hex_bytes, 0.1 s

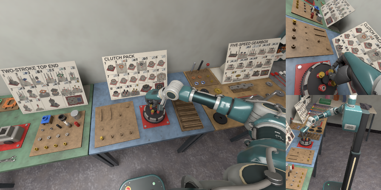R 49 627 394, 2 100 1, -85 1 52, 0, tips 16 35 124, 16 57 125, 6 44 70, -9 40 63, -21 39 56. Base. Head -11 53. Camera 1527, 0 80 60, 100 0 0

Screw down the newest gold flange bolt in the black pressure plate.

8097FD7FF7FE7F9649FFF8008008008008008008008017EB8017FF7EC7F97F37F6800800800800800
